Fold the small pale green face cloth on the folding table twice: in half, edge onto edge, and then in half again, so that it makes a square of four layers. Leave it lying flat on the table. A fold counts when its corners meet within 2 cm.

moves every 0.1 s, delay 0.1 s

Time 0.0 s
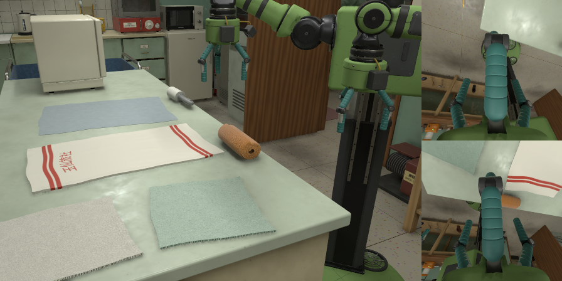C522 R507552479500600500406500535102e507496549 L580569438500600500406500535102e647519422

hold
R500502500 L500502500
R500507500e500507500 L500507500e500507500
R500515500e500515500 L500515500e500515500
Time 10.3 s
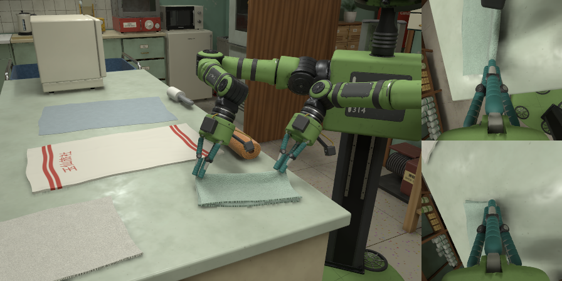C522 R493608455462582457445518582007e500557548 L545607461447574459449511585006e624550436

hold
hold
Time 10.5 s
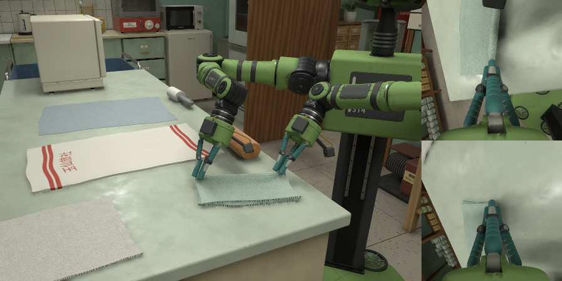C522 R493609456462582457445518582007e500559549 L546608462447574459449511585006e624551436

hold
L499500500
hold
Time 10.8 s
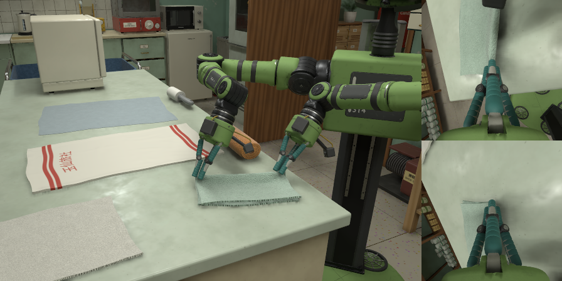C522 R493609456462582457445517582007e500559549 L546608462447574459449510586006e624551436

R500500500500500500521 L500500500500500500522
R501499501 L501499501
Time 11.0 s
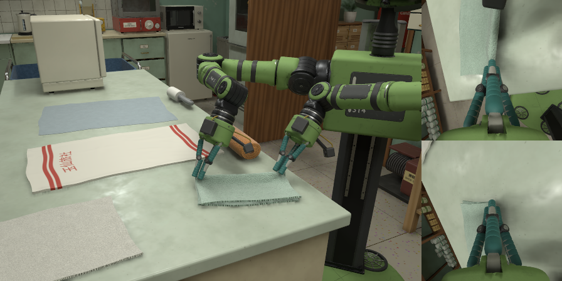C522 R493609456462582457445517582007e500559549 L545608462447574459449510586006e624551436

R501498501500500500535 L502498501500500500539
R503494502 L503495502e501500499
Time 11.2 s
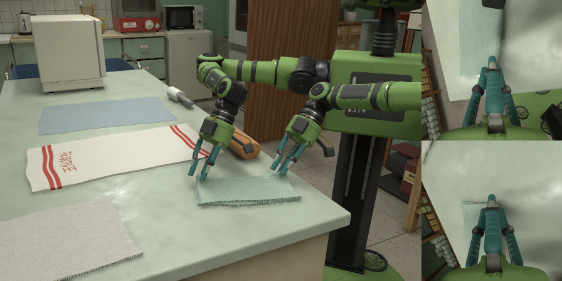C522 R493609456462582457445517582028e500559549 L546608462447574459449510586020e624551436

R504490504 L505491504e501497500
R506481506 L507483506e502492500
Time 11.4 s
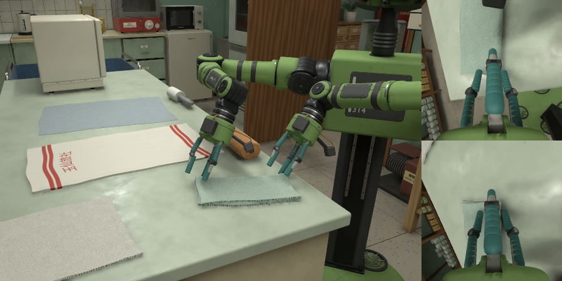C522 R493608456462582457445517582046e500559549 L546607462447574459449510586046e624551436

R507473508500500500507 L510474508500500500506e504486500
R510469505503497498500 L510468506502500499500e507487497
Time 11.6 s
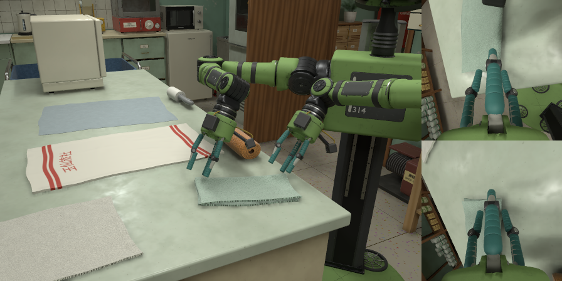C522 R494605458462582457445517582049e500561550 L547604463447574459449510586049e624550436

R514473499509491496507 L509468503506499498507e510487495
R519480491513486495500 L509471497510498497500e514492491
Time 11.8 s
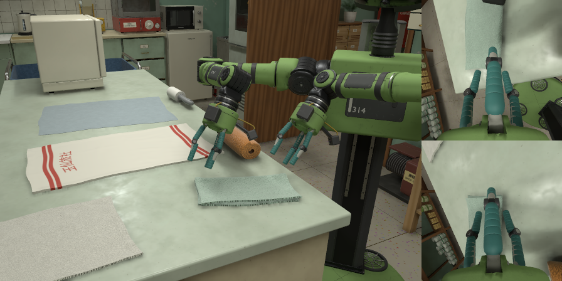C522 R496599459464583458444517581056e500562550 L549599465447575460449510586055e625547436

R523488486515484494507 L510474492512498496507e518493488
R526495484516483493500 L514478489513498496500
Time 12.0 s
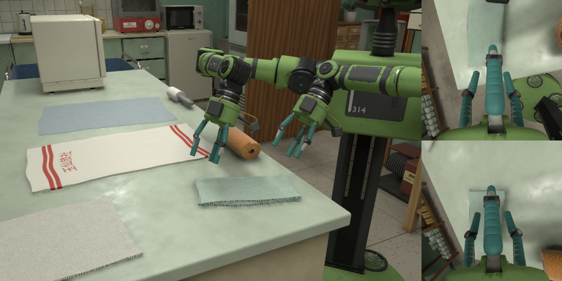C522 R499596457469587462438512577063e500554548 L550594464449578464448506585062e627546435

R527499483516483493507 L517481488513499496507
R528503483516483493500 L520485486513498496500
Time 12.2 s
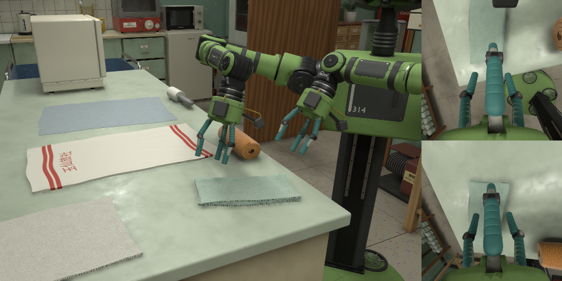C522 R502596455474590466433509574067e501544543 L552591463451581468448502585067e630545432

R528505483516483493504 L522488485513498496503
R527509483516483492500 L523491484513498496500
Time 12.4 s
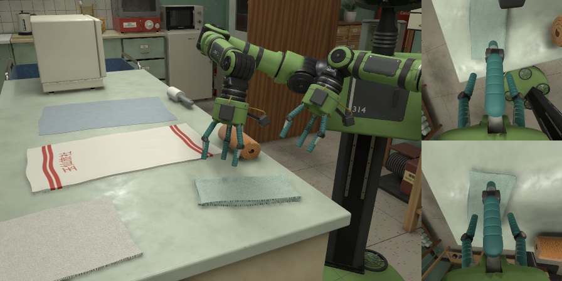C522 R508596452482595474425504566077e502536536 L556588460453585475447496585076e635545430

R526511483516483492500 L523493484513498496500
R524514485515484493500 L522495485512499497500
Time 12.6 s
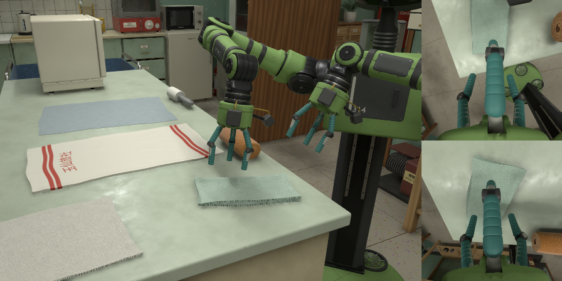C522 R511597450487597480420502560078e504530529 L559587458455587479446492584077e639546427

R520516487514485494500 L521496486512499497500
R515516491511487494500 L518498488510499497500
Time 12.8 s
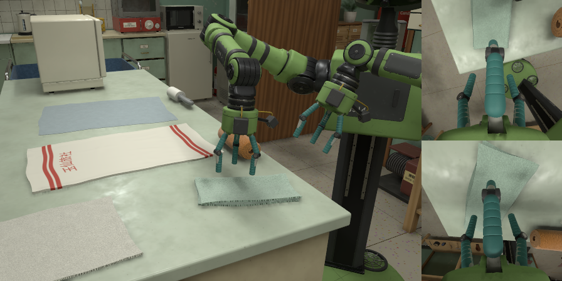C522 R516600446494599490414500551078e506528521 L563585455457589487445486582077e644547425

R510516494509489495500 L515498490508499497500
R505512497506493496500 L509499493505499498500
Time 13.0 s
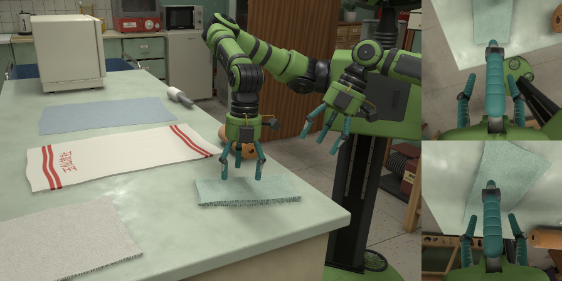C522 R518602445497600495411500546078e507527515 L566585453458590491445482581077e648548423

hold
L502500499
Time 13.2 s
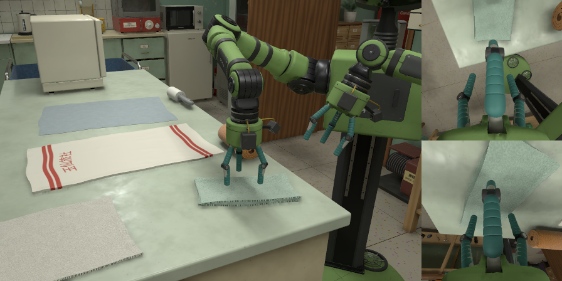C522 R519605444500600500409500541079e508528512 L568585452459591494444480580077e650549422

hold
hold
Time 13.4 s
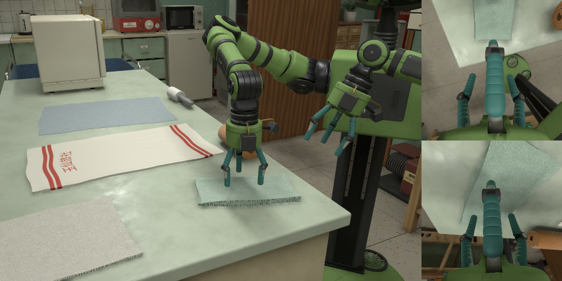C522 R520605444501600500408500540079e508528511 L568585452460591495444480580077e651549422

R500500500
R500501500
R501503500
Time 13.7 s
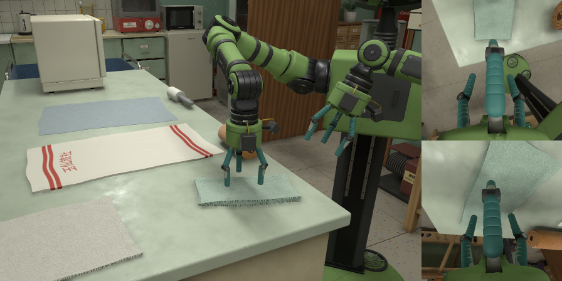C522 R520605444501600500408500540079e508528511 L568585452460591494444480580077e651549422

R503505500500500501500
R504506500
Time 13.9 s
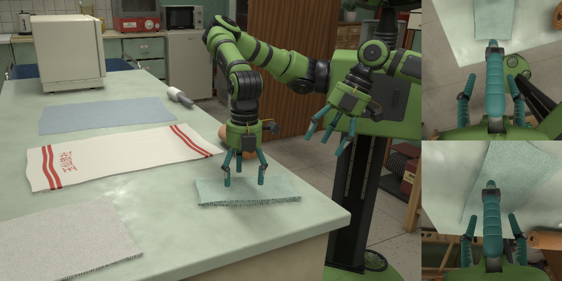C522 R520605444501600500409500540078e508528511 L568585452460591494444480580077e651549422

R504506500
R504506500
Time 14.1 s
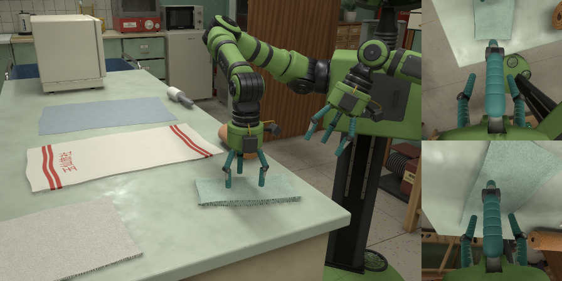C522 R520606444500600500408500540078e508528510 L568585452460591494444480580077e651549422

R503507501500499500500
R503507501
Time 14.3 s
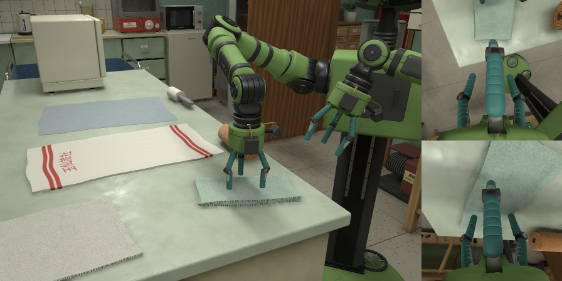C522 R521607444500600500408500540078e508529510 L568585452460591494444480580077e651549422

R503507501
R502507500
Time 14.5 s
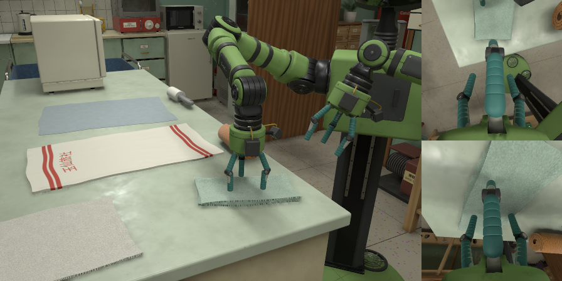C522 R521608445500600500408500540078e508529510 L568585452460591494444480580077e651549422

R501507500
R500508500
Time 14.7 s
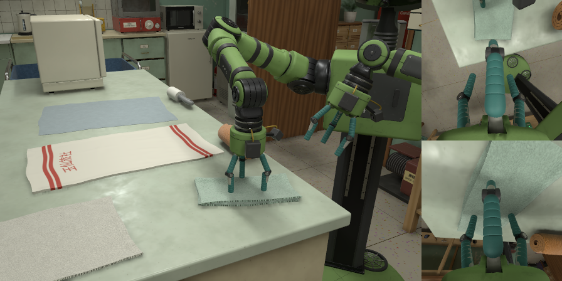C522 R522610445500600500408500540078e508529509 L568585452460591494444480580077e651549422

R500508500
R500508500
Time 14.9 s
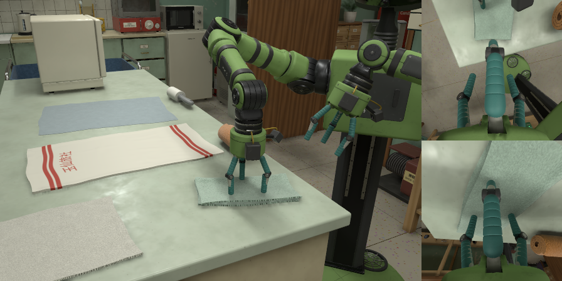C522 R522610445500600500408500540078e508529509 L568585452460591494444480580077e651549422

R500508500
R500508500
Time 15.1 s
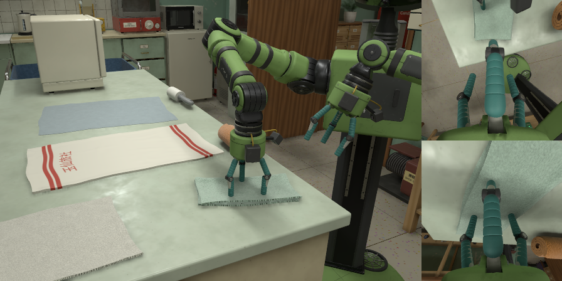C522 R522612445500600500408500539078e508530509 L568585452460591494444480580077e651549422

R500508500
R500500500
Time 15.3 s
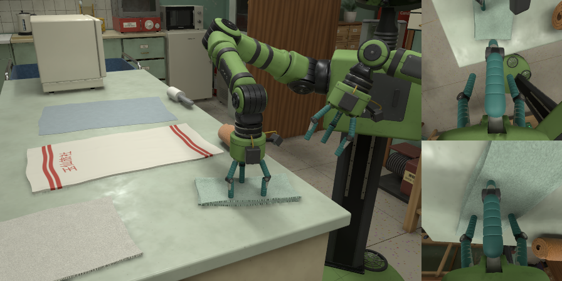C522 R522613445500600500408500539079e507530508 L568585452460591494444480580077e651549422

hold
hold
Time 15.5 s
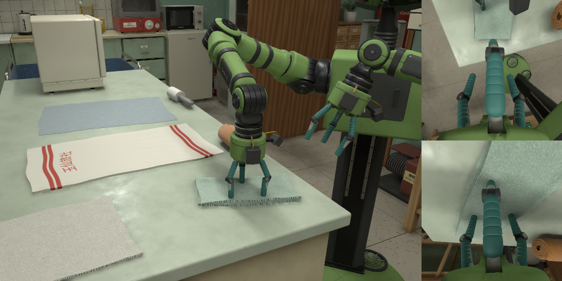C522 R522613445499600500408500539079e507530508 L568585452460591494444480580077e651549422

hold
hold
hold
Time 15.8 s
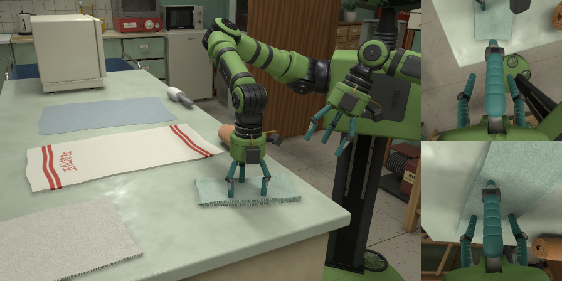C522 R522613444500600500408500539079e508530508 L568585452460591494444480580077e651549422

hold
R501501500500497500500
R502501501500492500500
R503502501500486500500
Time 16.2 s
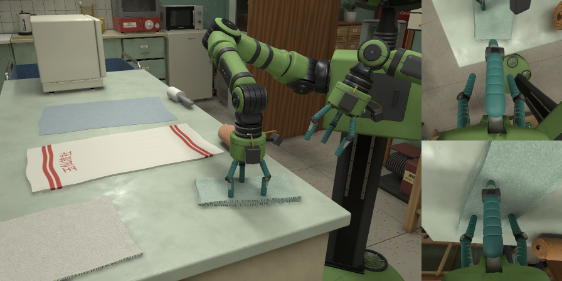C522 R522613445500600500408500539079e508530508 L568585452460591494444480580077e651549422

R504502501500481500500
R505501501500478500500
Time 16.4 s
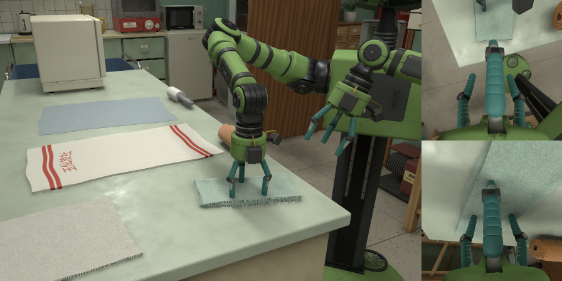C522 R522613445500600500406500533079e507530508 L568585452460591494444480580077e651549422

R505501501500476500500
R505502501500476500500
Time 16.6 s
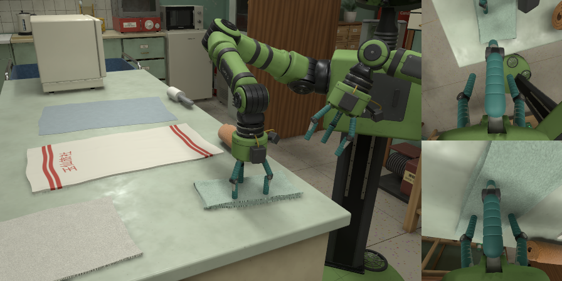C522 R523613445500600500402500522079e507531509 L568585452460591494444480580077e651549422

R505502501500475500500
R506502501500475500500
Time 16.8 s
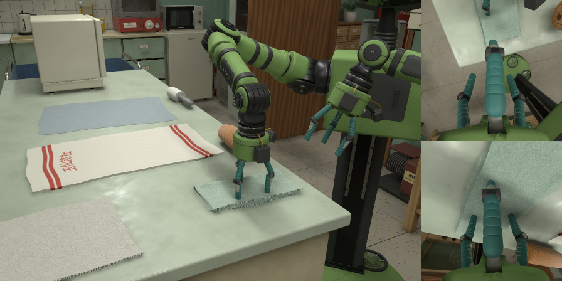C522 R524613445500600500400500509079e507531509 L568585452460591494444480580077e651549422

R506501501500475500500
R506502501500475500500
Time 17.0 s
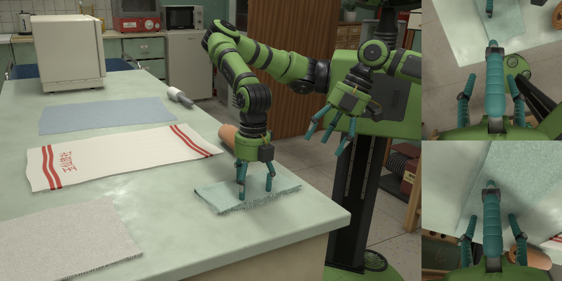C522 R525613445500600500400500495079e507531509 L568585452460591494444480580077e651549422

R505502501500475500500
R505502501501475500500
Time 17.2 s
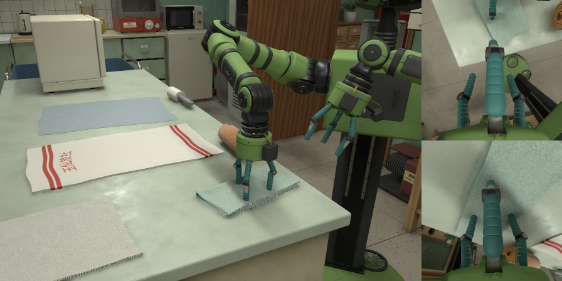C522 R526613445500600499401500485079e507531509 L568585452460591494444480580077e651549422

R505502501501476500500
R506502501500476500500
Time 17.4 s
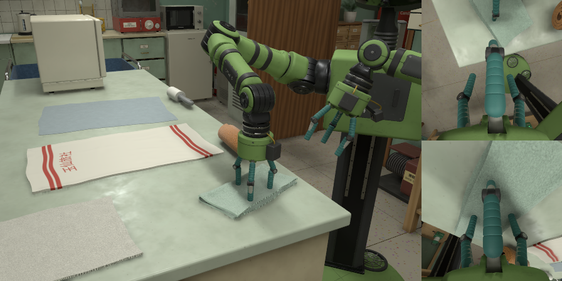C522 R527613446500600499405500468079e507532509 L568585452460591494444480580077e651549422

R506502501500475500500
R506501502500475500500
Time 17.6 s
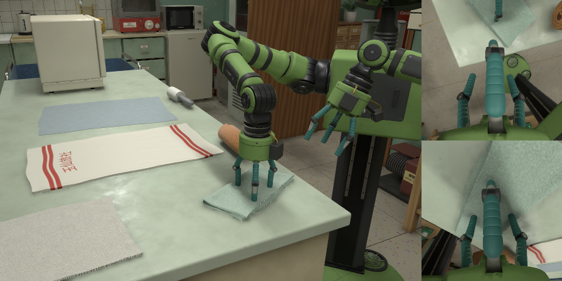C522 R528613446500600500410500456079e507532508 L568585452460591494444480580077e651549422

R505501502500475500500
R505502501500475500500
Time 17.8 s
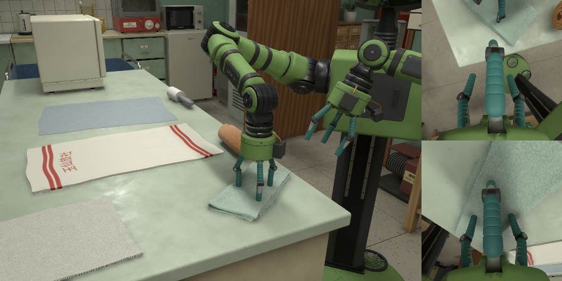C522 R529613446500600500417500444079e507532508 L568585452460591494444480580077e651549422

R505502501500475500500
R506502501500475500500
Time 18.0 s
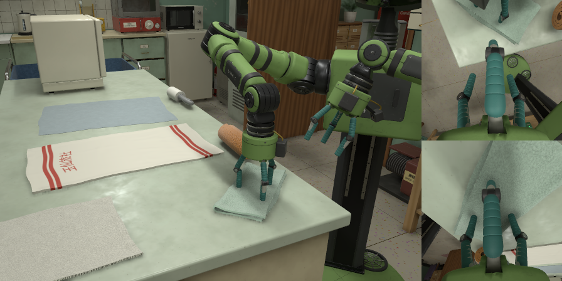C522 R529613446500600500426500433079e506532509 L568585452460591494444480580077e651549422

R506502501500475500500
R506501501500477500500
